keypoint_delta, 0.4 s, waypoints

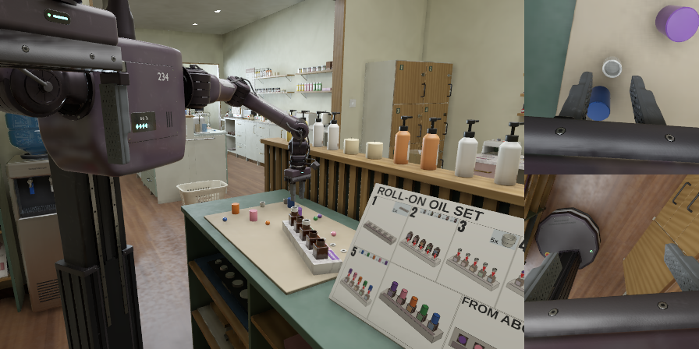R -166 51 268, 0 100 0, -43 0 -90, 110. L 141 409 1332, 0 100 0, -75 0 -66, 40. Base. Camera 478, 0 23 97, 100 1 0

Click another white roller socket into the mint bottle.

R501500500 L500536497501500500501499500 B500500500
